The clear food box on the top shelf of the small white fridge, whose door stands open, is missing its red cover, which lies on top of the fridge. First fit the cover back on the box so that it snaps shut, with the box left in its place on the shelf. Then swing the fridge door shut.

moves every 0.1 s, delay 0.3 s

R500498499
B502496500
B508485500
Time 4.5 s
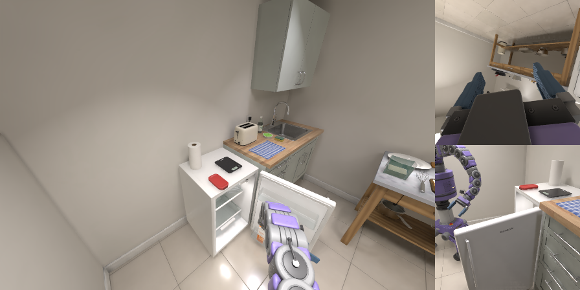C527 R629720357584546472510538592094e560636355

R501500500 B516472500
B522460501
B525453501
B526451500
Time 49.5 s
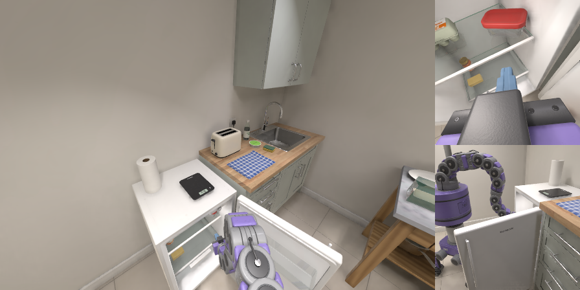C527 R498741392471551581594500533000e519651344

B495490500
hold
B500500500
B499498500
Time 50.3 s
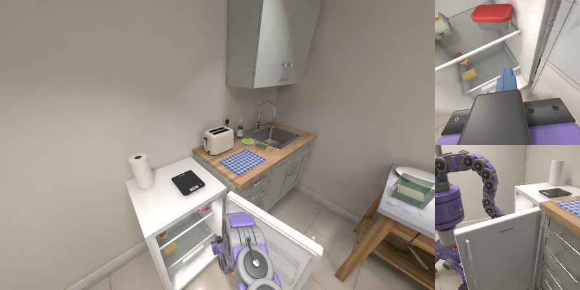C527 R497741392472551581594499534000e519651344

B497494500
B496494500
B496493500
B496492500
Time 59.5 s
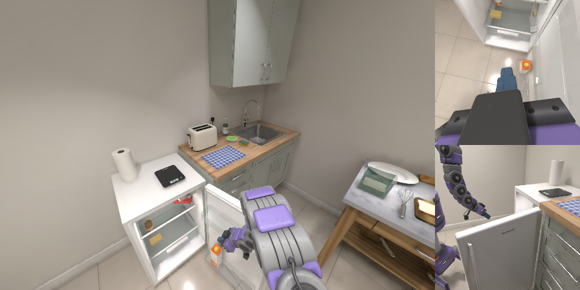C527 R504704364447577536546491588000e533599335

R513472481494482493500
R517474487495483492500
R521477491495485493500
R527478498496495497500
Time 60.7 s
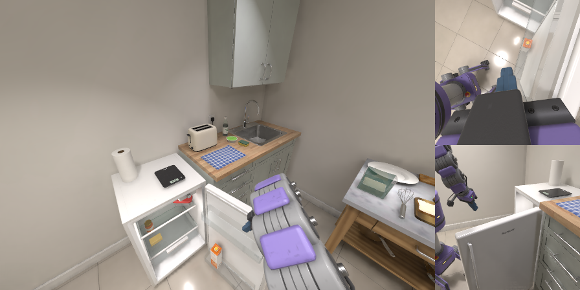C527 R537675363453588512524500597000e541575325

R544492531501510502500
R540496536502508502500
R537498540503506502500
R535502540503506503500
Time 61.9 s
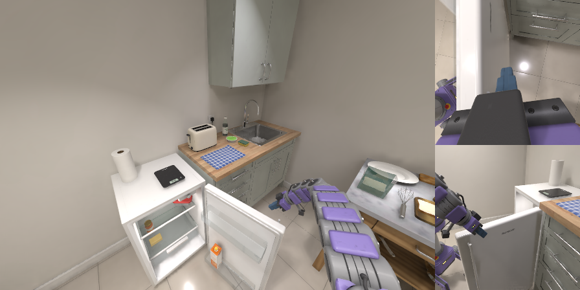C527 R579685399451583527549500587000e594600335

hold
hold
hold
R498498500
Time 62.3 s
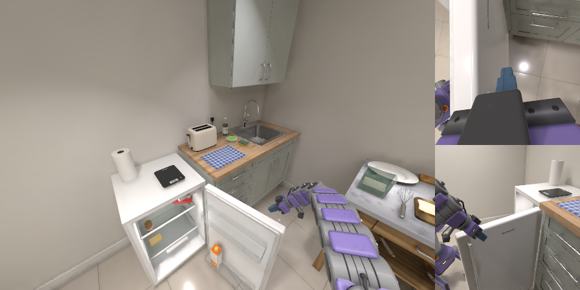C527 R579687399451583528549500587000e593600335

hold
R498498499
hold
hold
hold
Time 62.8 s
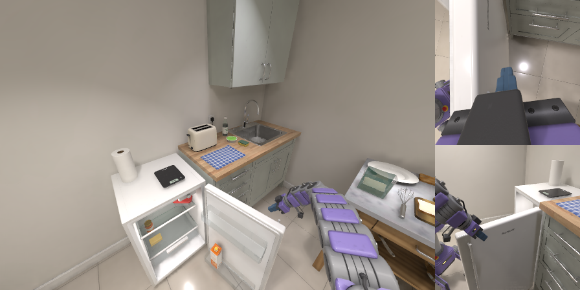C527 R578687399451583528549500587000e593600335

R493503491500499499500
R486507482499499498500
R481507476499498498500
R478506472499497498500
R475501469498497497500
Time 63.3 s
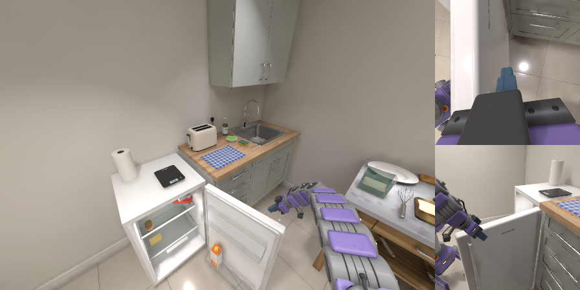C527 R577688398451583527549500587000e592600335

R469498465497496498500
R462498464498494498500
R458499463498492498500
R455500462498491497500
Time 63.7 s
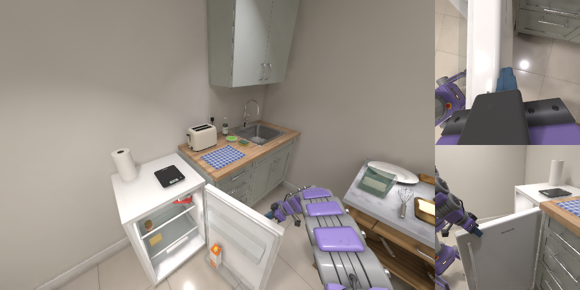C527 R567690385454585525546499589000e574592333

R454500462498491497500
R453500463497491498500e454491495
R452499466498490498500
R449499468498488499500
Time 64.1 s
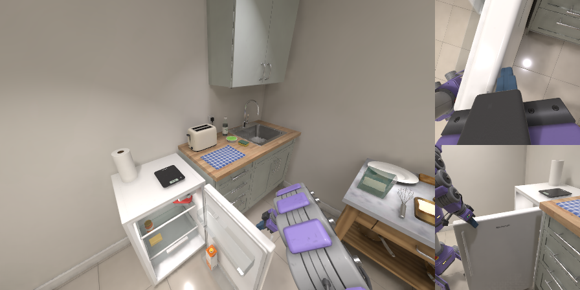C527 R553690371455587520538498593000e557588331

R448499472498487499500
R447499477499486499500
R446498480499486499500
R446498483499486500500
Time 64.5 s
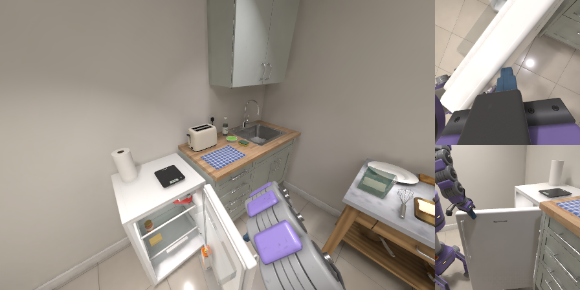C527 R530690355455589511522499598000e531585326

R446498486499486501500
R446499488499487501500
R444499490500488501500
R444500493500492501500
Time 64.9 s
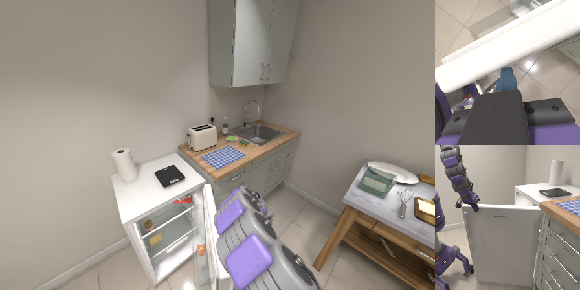C527 R507690348455589501501500600000e510586320

R445500496500495502500e472501494
R446499500500497502500
R446497504500498502500
R446497509500499503500
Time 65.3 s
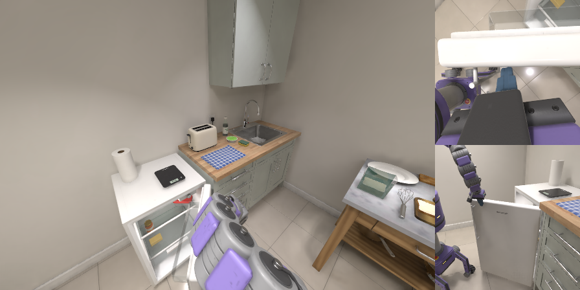C527 R485690345455589494487500599000e498587316

R449498513500501504500
R452498516
R455497516501502504500
R457497517501503504500
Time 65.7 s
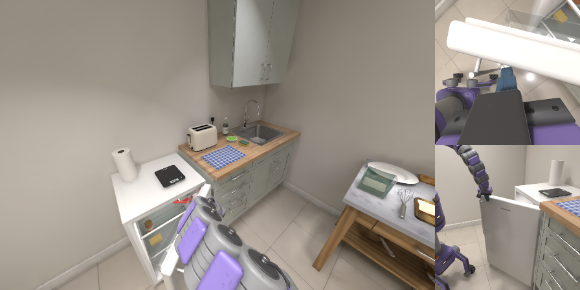C527 R461690346453588491483501598000e488588315

R460498518501504504500
R464498519501504504500
R467498519500505503500
R470497521500505503500
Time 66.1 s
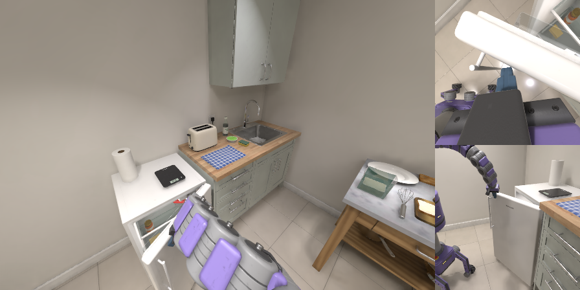C527 R438690354449586491485501599000e482593321

R473497521501505503500
R478498519501504503500
R482498517501504503500
R484499516501504502500
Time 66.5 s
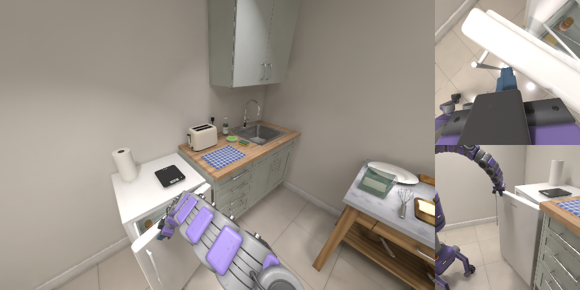C527 R423690361446584493490501599000e481598329

R485498515501504502500
R486498514501503502500
R489499512500503502500
R494499508
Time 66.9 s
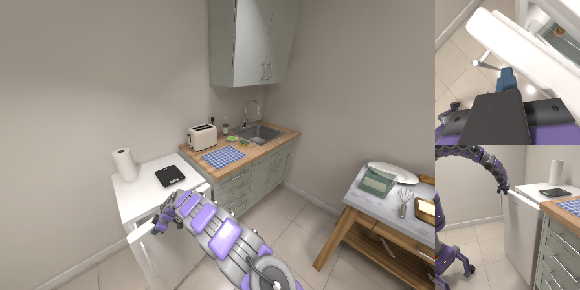C527 R415690367444583496494501600000e481601333

R499498503
hold
hold
hold
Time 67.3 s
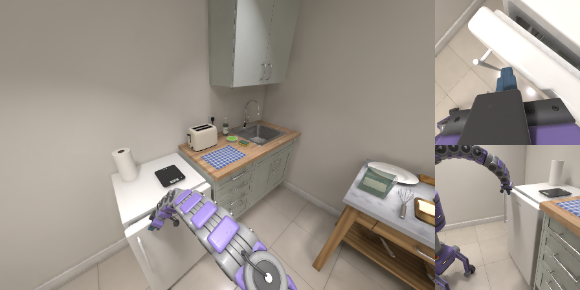C527 R410691372442582498497501600000e479605337

hold
R502498499
R504498498
hold
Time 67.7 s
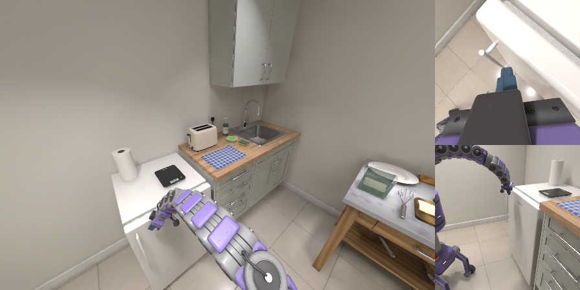C527 R410691372442582498498501600000e480605337

hold
hold
R507498491
R513497484501500500520
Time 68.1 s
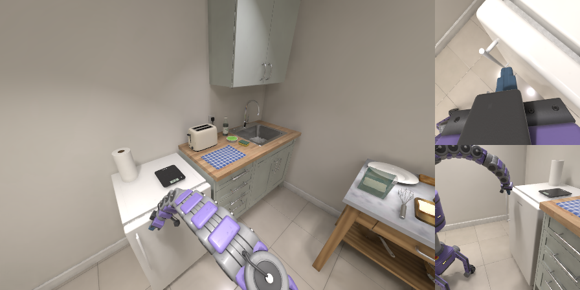C527 R411690372442581498498500600000e480604337

R516495482
R516493484500500500540
R516491483499500500533
R516490480499499499540
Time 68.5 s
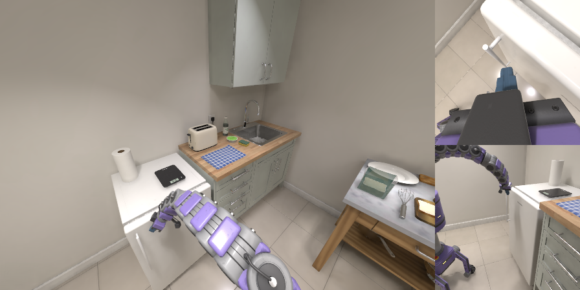C527 R414690368442581499498500600008e480601331

R515489480500499499539
R515489480500500499540
R514489481500500500540
R514491481499499500537e496488485
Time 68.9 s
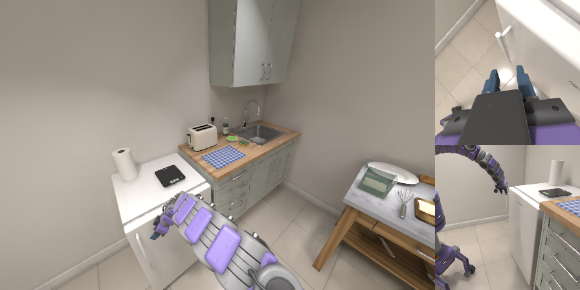C527 R421687361442581499498500600044e480595322

R509494487499499499500
hold
hold
hold
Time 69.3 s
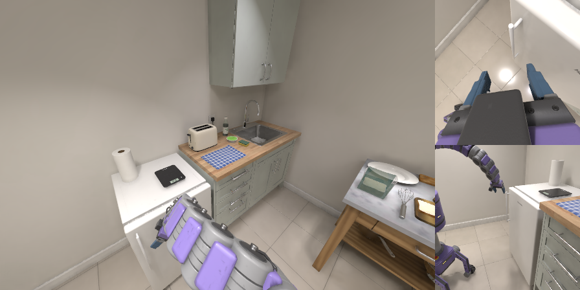C527 R426683354441581499498500600080e478589315

hold
hold
hold
hold
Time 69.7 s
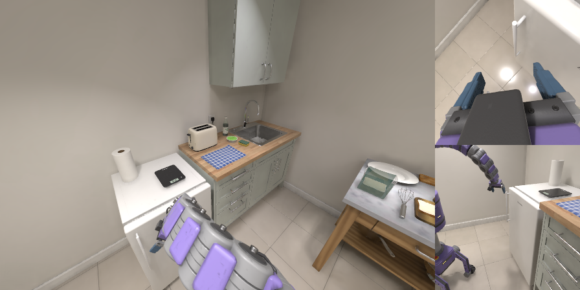C527 R426683354442581498498500600094e478589315

hold
hold
hold
hold
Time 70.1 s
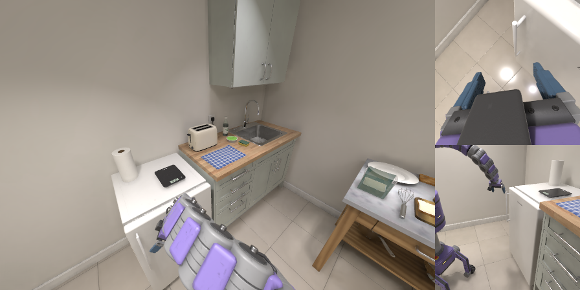C527 R426683354442581498498500600094e478589315

hold
hold
hold
hold
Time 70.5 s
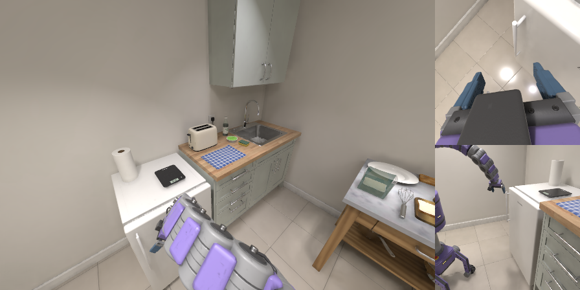C527 R426683354442581498498500600094e478589315

done
